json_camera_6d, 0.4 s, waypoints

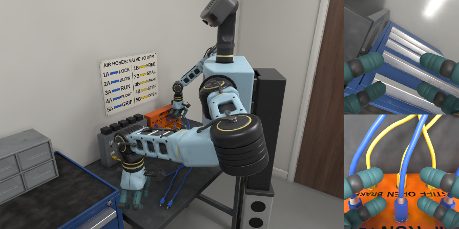R 41 33 1590, 2 93 37, -63 30 -71, 34, tips 19 -25 109, 19 25 109, -19 25 109, -19 -25 109. L -105 269 729, 2 93 37, -16 37 -91, 33, tips 19 25 110, 19 -25 110, -19 -25 110, -19 25 109. Base. Camera 1549, -2 -93 -37
{"right": {"position": [0.041, 0.033, 1.590], "rotation": [0.773, 0.222, -0.594, -0.634, 0.299, -0.713], "gripper": 0.034, "thumb": [0.019, -0.025, 0.109], "index": [0.019, 0.025, 0.109], "middle": [-0.019, 0.025, 0.109], "ring": [-0.019, -0.025, 0.109]}, "left": {"position": [-0.105, 0.269, 0.729], "rotation": [0.986, 0.041, -0.159, -0.163, 0.373, -0.914], "gripper": 0.033, "thumb": [0.019, 0.025, 0.110], "index": [0.019, -0.025, 0.110], "middle": [-0.019, -0.025, 0.110], "ring": [-0.019, 0.025, 0.109]}, "base": [0.000, 0.000, 0.000]}

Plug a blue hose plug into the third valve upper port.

{"right": {"position": [0.051, 0.018, 1.520], "rotation": [0.853, 0.178, -0.490, -0.521, 0.322, -0.790], "gripper": 0.034, "thumb": [0.019, -0.025, 0.110], "index": [0.019, 0.026, 0.109], "middle": [-0.019, 0.026, 0.109], "ring": [-0.019, -0.026, 0.110]}, "left": {"position": [-0.104, 0.270, 0.728], "rotation": [0.987, 0.036, -0.156, -0.158, 0.373, -0.914], "gripper": 0.033, "thumb": [0.019, 0.025, 0.110], "index": [0.019, -0.025, 0.110], "middle": [-0.019, -0.025, 0.110], "ring": [-0.019, 0.025, 0.110]}, "base": [0.000, 0.000, 0.000]}
